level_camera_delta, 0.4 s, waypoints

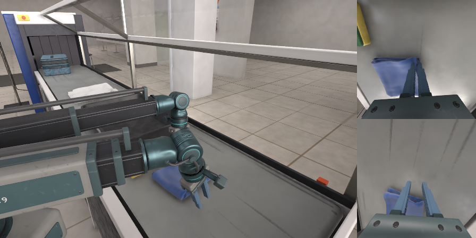R 69 484 453, 23 95 23, -65 33 -68, 30. L 2 494 681, 2 99 -16, 70 10 71, 5. Camera 529, 0 42 91, 100 1 0

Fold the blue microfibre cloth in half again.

R499495500 L500495499500500500498
